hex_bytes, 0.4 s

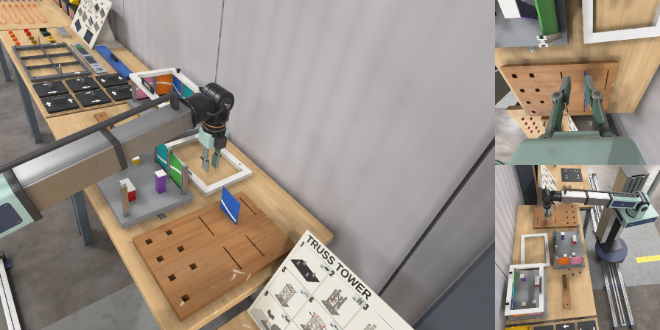R -18 646 809, 0 100 0, 79 0 62, 24. Base. Camera 805, 9 61 78, 99 -15 0

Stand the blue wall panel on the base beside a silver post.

48B8D28B3800800800BFF800800800
